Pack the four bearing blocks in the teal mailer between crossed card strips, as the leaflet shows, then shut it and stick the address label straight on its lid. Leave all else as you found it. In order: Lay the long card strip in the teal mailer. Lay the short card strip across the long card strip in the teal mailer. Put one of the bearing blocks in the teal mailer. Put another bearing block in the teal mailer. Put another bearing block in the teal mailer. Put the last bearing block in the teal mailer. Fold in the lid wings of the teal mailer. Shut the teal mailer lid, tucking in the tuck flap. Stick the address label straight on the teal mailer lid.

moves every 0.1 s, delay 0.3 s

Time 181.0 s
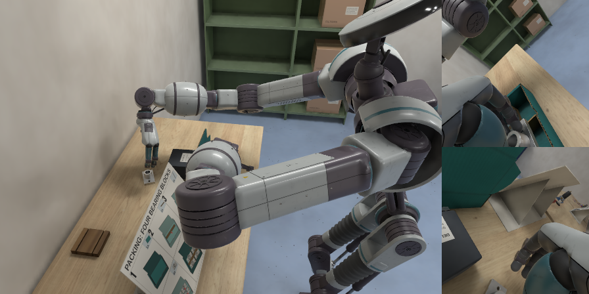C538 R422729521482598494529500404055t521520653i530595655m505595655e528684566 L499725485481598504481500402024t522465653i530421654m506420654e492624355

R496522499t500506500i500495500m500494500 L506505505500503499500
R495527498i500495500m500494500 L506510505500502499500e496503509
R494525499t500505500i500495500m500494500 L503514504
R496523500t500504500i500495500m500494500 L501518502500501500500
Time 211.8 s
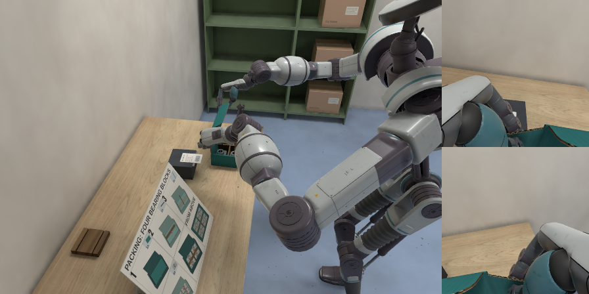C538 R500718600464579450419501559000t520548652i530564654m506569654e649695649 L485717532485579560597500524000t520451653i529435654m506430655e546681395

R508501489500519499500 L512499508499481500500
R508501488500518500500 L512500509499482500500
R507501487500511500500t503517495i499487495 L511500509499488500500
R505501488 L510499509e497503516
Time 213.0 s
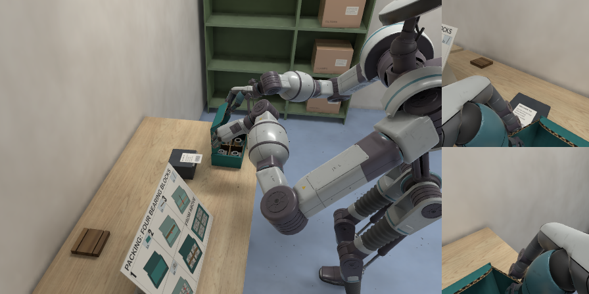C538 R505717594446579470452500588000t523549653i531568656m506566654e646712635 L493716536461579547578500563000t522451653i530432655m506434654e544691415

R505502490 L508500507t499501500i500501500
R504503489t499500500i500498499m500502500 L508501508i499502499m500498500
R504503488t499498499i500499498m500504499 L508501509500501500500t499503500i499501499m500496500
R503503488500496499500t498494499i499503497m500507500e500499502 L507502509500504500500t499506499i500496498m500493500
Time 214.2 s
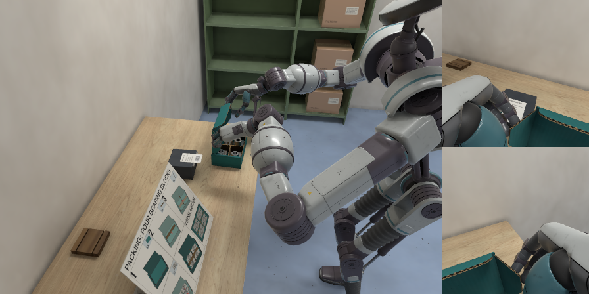C538 R512717596459579455427500568042t521527653i529591651m506587654e658694650 L498715532478579557593501536042t521473653i530408652m506413654e547685397

R478498521499481500500i500497501 L472499491501520499500i500503501
R475497514499481501500 L472498499501520500500
R474498507500481501500 L475498506501520500500
R477499498500481500500 L480499511501520500500e486475506
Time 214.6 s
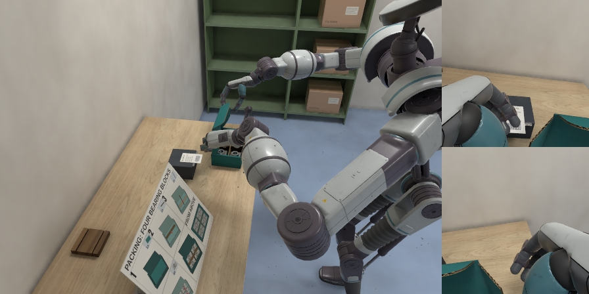C538 R506716605474579445410501544041t521527654i529589654m506588654e654678659 L489715525496579561600500507041t521473654i530411654m506412654e550674382

R481499490500481500500 L486499516500520500500
R488499483500481501500 L495499520500519500500
R494499477500481501500 L504499523501519500500
R500499476500481500500 L509498521501519500500
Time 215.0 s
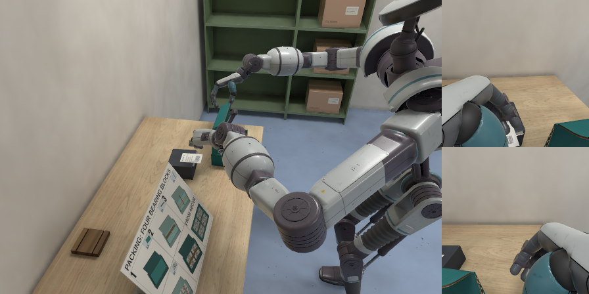C538 R497716605491579439401501516040t521528654i529588654m506588654e640681656 L481714529514579559597500476040t521473654i530412654m506412654e544663384

R503499478500483500500 L511498518500517500500
R503499481500490500500 L510499516500511500500e491492514
R504500483500496500500 L510499514t502500499e495497509
R512502487501497505500 L516502507501503504500e501503499
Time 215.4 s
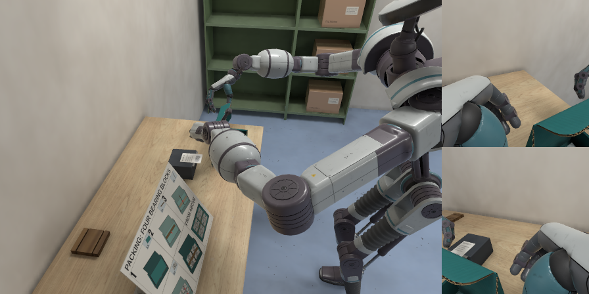C538 R497715595508579439401500487040t521528653i529588654m506588654e630686651 L485714538530579553587500451040t520472654i530412654m506412654e538657392

R520505490502495510500 L523505501502505510500e507508490
R522508492503494512500t502500500 L525508498503506513500t503499500e510511487
R520510493503494514500 L523509498503507514500
R518514494504494514500t503500500 L521513498503506514500t503500501
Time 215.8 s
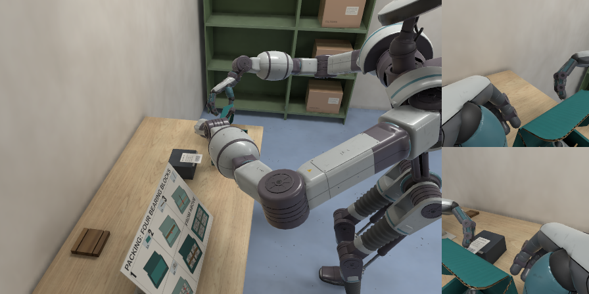C538 R502717589507581441402493480040t520528653i529588654m506588654e634687652 L491715542528581551583507444040t520473652i530412654m506412654e538658392

R517516495504495514500 L519516498503505515500
R516516496503498515500 L517518498503503515500t501499500
R515518497503500515500 L516518498503501514500t500495499i500503500m500501500
R513518498503500514500 L514519498503500514500t499495499
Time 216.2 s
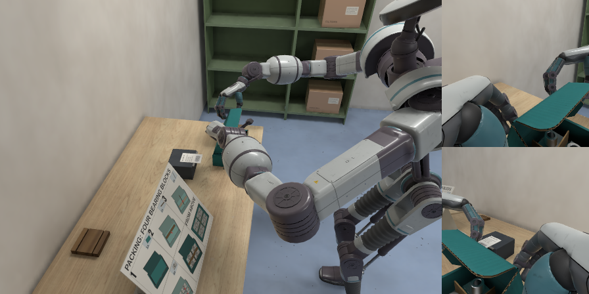C538 R509722587494584446408474470040t522527653i529588654m506588654e645689652 L500720540514584552574526438040t522472653i530412654m506412654e544666386

R510517498502500512500 L510518498503499513500i500504500m500502500
R505512499501500507500 L505514499502499507500
Lt501497500
Rt501501499 Lt502499500i500502500
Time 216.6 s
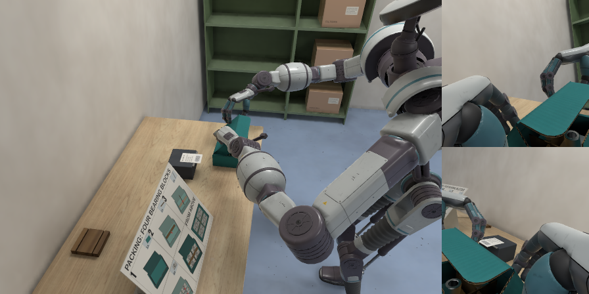C538 R515728586476583449416457468041t522527653i529588654m506588654e657694650 L505727540497583556566544438038t521471653i530412654m506413654e555684383

Li500501500m500499500
Rt500502499 Lt501500500
Rt500501500i500501500 L499502500i499500500
Rt500504500i500498500m500499500
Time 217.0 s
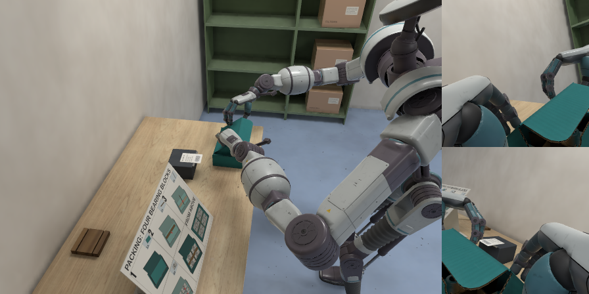C538 R515730586475583449417455468042t522526653i529588654m506588654e659695649 L505728540496582557565545439038t521471653i530413655m506414654e556686383

Rt500506500i500497500m500498500 Lt501500500
L499501500
R499500500500498496500t500504500i500498500m500500499 L499485492498494500500t501500500e504501494
R499499501499496491500t501500500i500501500m500503500 L499464483497487500500t500501500i501500500e509503489
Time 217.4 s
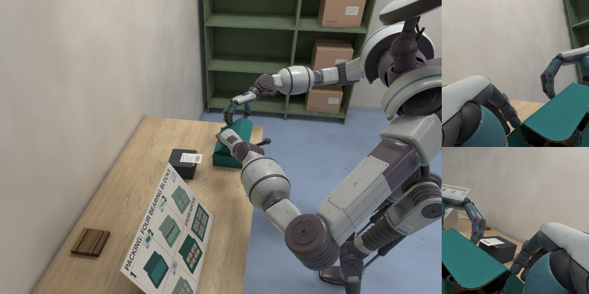C538 R515730586475583449417455468041t521526653i529588654m506588654e658695649 L506728540496582556565545439039t521472653i529412655m506413654e556686383

R499498502499496489500t501496500i500503500m500504500 L506459485497486500500i500499500m500499500e509503492
R500498501500496490500t501496500i500503500m500504501 L514469494498489500500t500503500i500496500m500496500e505505499
R499499501500496492500t501496500 L517475500498492501500i500497500e501506504
R498500500500496492500 L518478502498492500500e498507507
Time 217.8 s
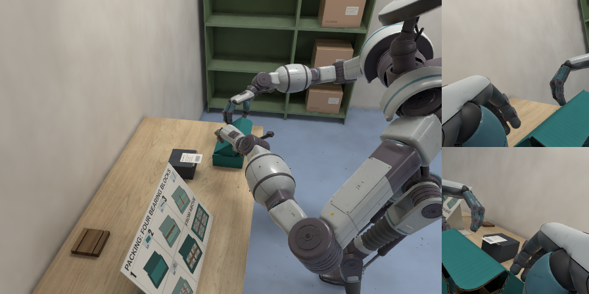C538 R515729586484584448414462465040t520528653i530589655m506588654e655694650 L505718535489584553572544446039t521472653i530412655m506413654e558687380

R497498500500495489500t500499500 L520481513497490500500e492514524
R496498500500494487500 L521486527497487500500m500499500e487524546
R497498501499496490500 L519495537496486500500e486530561
L516503540496485500500e489530568
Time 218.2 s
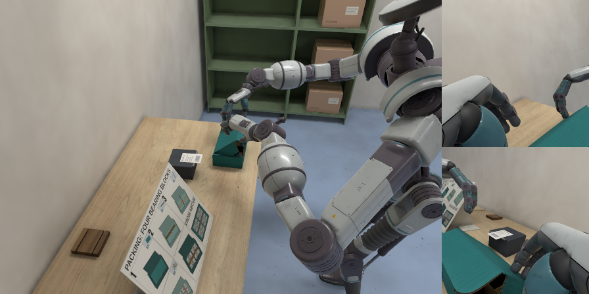C538 R515728587498585448412474460047t521524653i529592655m505592655e649692651 L513707535482585549578542455045t521475653i530409655m506409654e559689381

Rm501498499 L513516537496485500500e497530565
L511528530496485501500e505530557
L506533520496485501500e510527546
Rm500497499 L501531512496486500500e511522536
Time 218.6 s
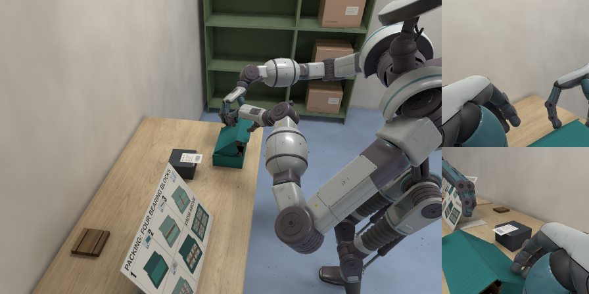C538 R514727587510584447412483456048t521524653i530592655m506593655e641691651 L520706550473587541587540470046t521475653i530409655m506408654e554700404

Rm500496500 L499520506497490500500e507512522
hold
Rm499499500
Rm499501500 Lt500500501
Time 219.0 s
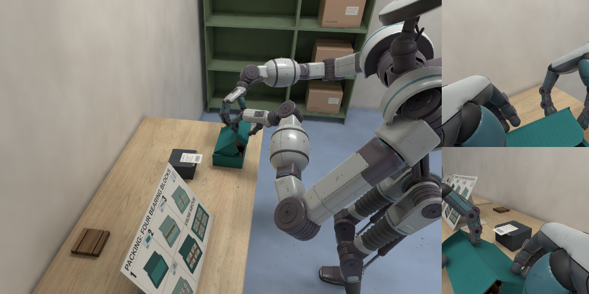C538 R515728587510584447412483456047t521524653i530592655m506592654e641690651 L521719557466589530591539487046t521475653i530409655m506408654e557712424

R498500500 L499501500500500501500
R484494503500503500500 L500500500501499504500m500501501
R465487505499508501500 L502499499502499508500
R453490498499510501500 L503500499503498510500m500501500
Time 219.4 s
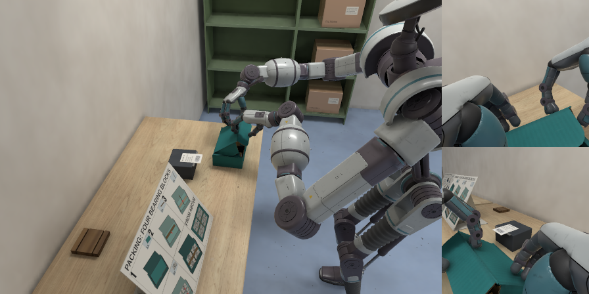C538 R515728587510584447412483456047t521524653i530592655m506591654e641690651 L522720557465589529591539488047t521475653i530409655m506408654e558713426

R451500487499511501500 L502503498503498511500
R452511479499511501500t500501500 L501505499502498510500e505505498
R456519475498511502500 L499505500502498509500t500500499e503504499
R469529475499511502500 L496506501502498506500e503503499
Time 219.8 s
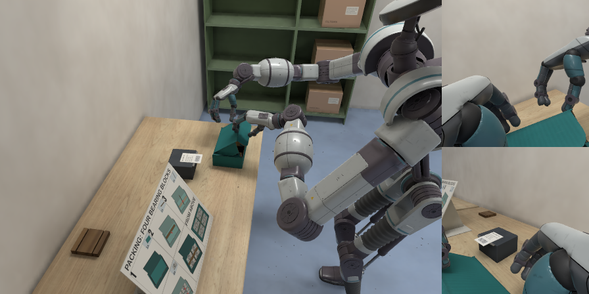C538 R496724585503583445407482468047t521524653i530592655m505591654e629694646 L522719557452582531585552492046t521476654i530409655m506409655e561715425

R483536477499511502500 L493507501
R495528484499508502500 L491508502500500501500
R503515491 L489509502
R503504497 L487508503t500499500
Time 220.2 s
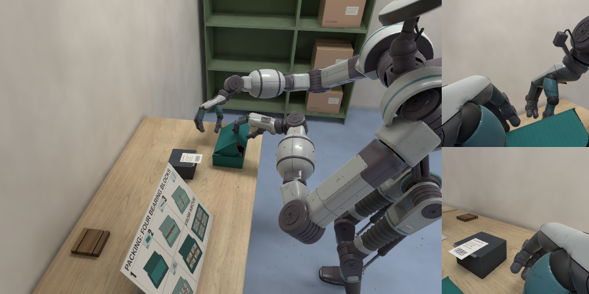C538 R482736575493582443403480484046t521525653i530592655m505591654e621703636 L520721557445577531580559495047t522477653i530409655m506409654e562716425

R501502499 L486507503e496497500
Rt500498500 L490506502500501497500e495495500
L495505501498502493500t499499500
R499502499 L498504501498502491500
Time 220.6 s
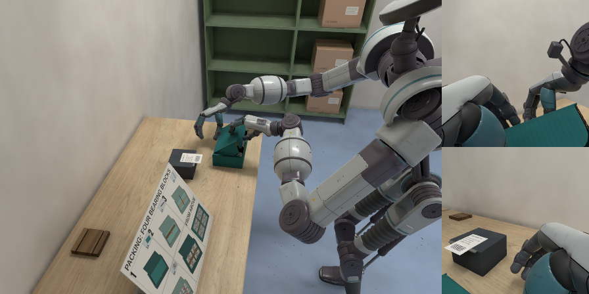C538 R482739573490582443403479486045t521526653i530592655m505591654e623705635 L515725558444577531580560495047t522476653i530409655m506409654e561716425

R499502500t501498501 L500504501498502490500
R499502500t501498501 L500507501497503487500t499499501
L499510501496504484500e492492501
Rt500498500 L502509501496504485500
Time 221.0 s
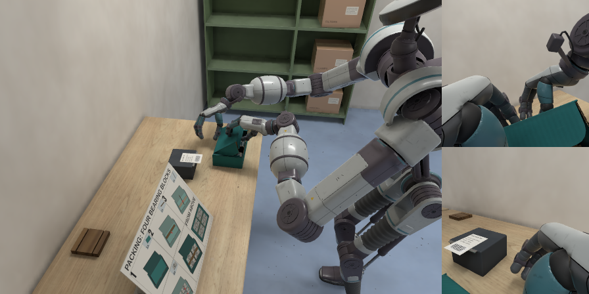C538 R482739573491582443403480486046t521525653i530592655m505591654e622705635 L515726558455584530587549491047t521476653i530409655m506408654e560714425

L506505500497503487500t500495500
R498498501 L512503499498502491500t501494499m500505500
R496492504 L516501498499501495500t501495499m501507499
R497479510 L518506497499501497500t501500499m501510498e503503498
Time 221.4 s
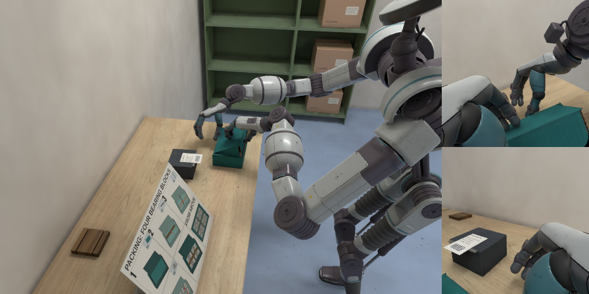C538 R482739573491582443403479486046t522525654i530592655m505591654e622705635 L516729558473592528594532485052t521479654i530409655m505404655e557712425

R501467516t500501500 L517511497t500502500m500509498
R509463523 L512515498m500508498
R516465527 L508517499
R513477521e512483516 L505514500
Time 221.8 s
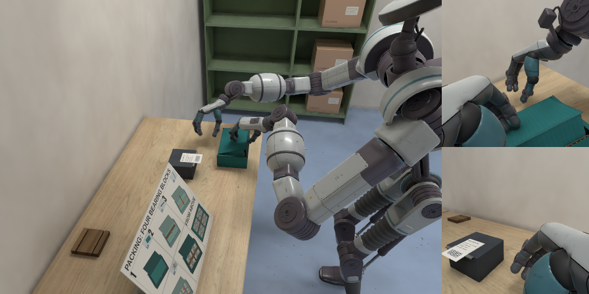C538 R481731577490582443403479487047t522523653i530592655m505591654e622701638 L523731557479594527595526483045t521474653i530409655m506408655e558713424

R505491508 L503510500m500503500
L500506500m500502500
Lm500501501
Lm499500501
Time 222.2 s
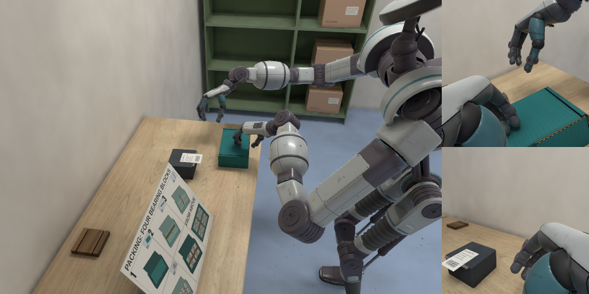C538 R486721585490582444403479487047t522524653i530592655m505591654e626695644 L525736557479594527595526483044t521475653i530409655m506412653e561715423

Lm499498501
Lt500499500i500501500m499500501
L500499499t500495500i500505500m500502501
L499493499t500496500i500502500m500500501
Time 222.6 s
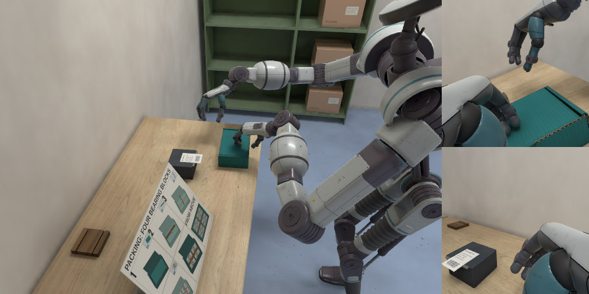C538 R486721584490582443403479487047t522524653i530592655m505591654e626695644 L525736557479594527595526483044t521475653i530409655m506412653e561715423

L499482500t500495499i500503499m500501500e492493503
L500472500t500495499i500503499m500502499e488490505
L501469494500499502500t500501500i500501500m500501500e490490501
L500472486499498505500t500501500e493492494
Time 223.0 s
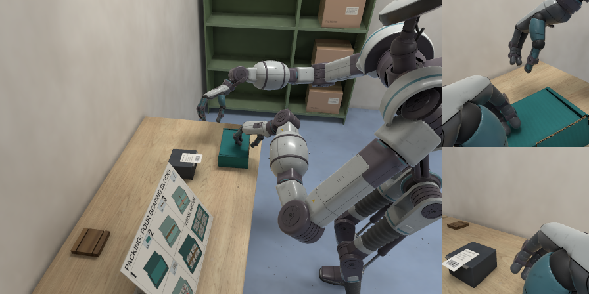C538 R486721584490582443403479487047t522524653i530592655m505591654e626695644 L525733557480594527595525483038t521471653i530412654m506413654e560714424

L490476477498497509500t500498500i500501500m500501500e494490485
L478483470498496513500e496489477
L469490469498495515500t500501500i500500501m500499500e497488474
L465498471497494515500t500502501i500499501m500499501e499490475
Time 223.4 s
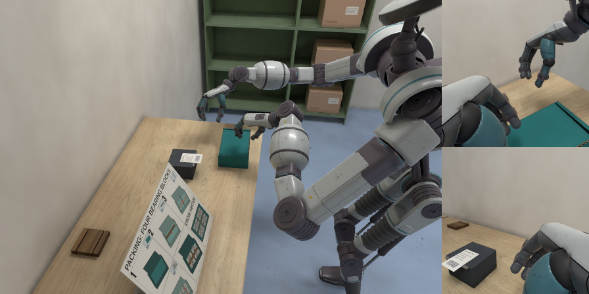C538 R486721585490582443403479487047t522524653i530592655m505591654e626695644 L525721552474593526594531485036t521470653i530413654m506414654e557711423

L462507474496494516500e502493478
L461515478496495516500e504496482
L461520480496495515500e504499486
L461521481496495515500e504500491
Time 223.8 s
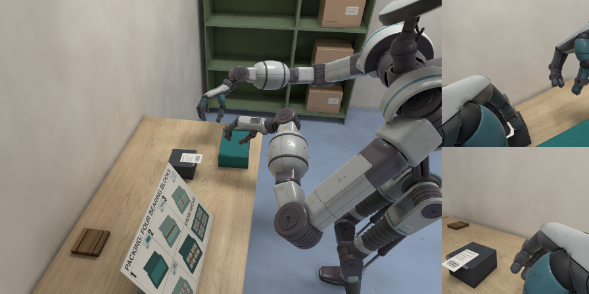C538 R486721584490582443403479487047t522524653i530592655m505591654e626695644 L510718539452586519586550490036t521470653i530413655m506413655e555706413

L465521488497496513500e502502497
L471520495498497509500e500502504
L482514499499498505500
L493505500
